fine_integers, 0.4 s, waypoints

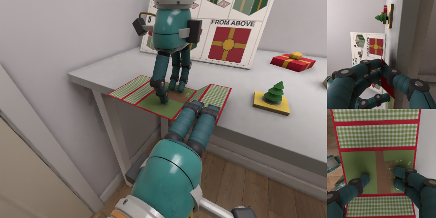R 450 32 17, 1 0 -100, 93 -37 1, 39, tips 0 -29 145, 12 27 147, -12 28 147. L 357 -28 26, 93 -38 0, 0 0 -100, 0, tips 0 6 144, 12 -7 146, -12 -6 146. Base. Head 8 38. Camera 187 12 171, 78 11 -61, 14 -99 0
45030,3212,1748,25994,17573,77,3900,0,-2862,14542,1152,2715,14678,-1151,2781,14670,35681,-2827,2637,-9958,14899,-14857,0,0,627,14442,1151,-675,14614,-1152,-613,14602,0,0,0,1377,6628

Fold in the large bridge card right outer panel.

45081,3173,1545,25876,17795,-5,4226,0,-2911,14585,1151,2929,14661,-1152,3075,14672,35848,-2549,2912,-9964,14903,-14845,0,0,-521,13799,1151,410,14135,-1151,421,14133,19,40,8,1354,6615
